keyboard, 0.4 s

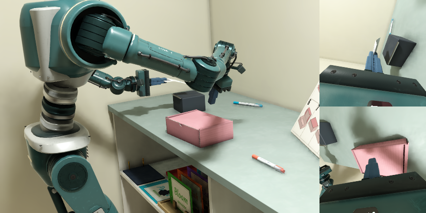R 160 404 1591, -21 91 37, 45 42 -79, 0. L -13 383 1925, 94 3 34, -3 100 -1, 0. Base. Camera 1338, -2 25 97, 100 8 0

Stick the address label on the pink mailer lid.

L> d2 r8 s46 q2 l1
